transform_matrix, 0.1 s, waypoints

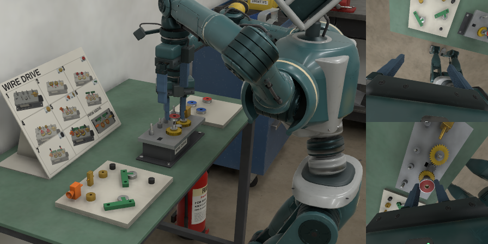R 418 14 114, 0 1 -100, -77 -64 0, 36. L 286 303 320, 0 0 -100, 0 -100 0, 110. Base. Camera -234 1415 791, 37 -83 -41, -91 -42 3
right matrix: 0.637 -0.771 0.002 0.418 -0.771 -0.637 0.006 0.014 -0.003 -0.005 -1.000 0.114; gripper: 0.036
left matrix: 1.000 0.001 0.001 0.286 0.001 -1.000 0.000 0.303 0.001 0.000 -1.000 0.320; gripper: 0.110
base: 0.000 0.000 0.000

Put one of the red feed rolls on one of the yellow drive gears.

right matrix: 0.637 -0.771 0.002 0.418 -0.771 -0.637 0.006 0.014 -0.003 -0.005 -1.000 0.113; gripper: 0.000
